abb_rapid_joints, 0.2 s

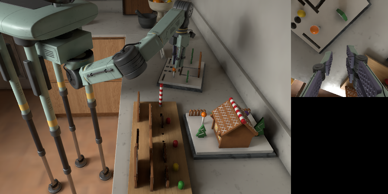R joints 14 116 -71 95 -60 107 27, 574 288 159, -2 -4 -100, 89 -46 0, 27. Torso joints 618. Base. Camera 977 -648 682, -43 69 -59, 85 53 0
MoveAbsJ [14.2,116.4,-70.9,94.9,-60.1,107.1,26.9], vmax, fine, tool0;
g_MoveTo 26.8;
Set_torso [617.6];
Set_base [0.0,0.0,0.0];

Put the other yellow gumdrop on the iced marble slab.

MoveAbsJ [22.2,114.8,-69.3,97.5,-60.7,107.7,25.1], vmax, fine, tool0;
Set_base [0.0,0.2,0.0];
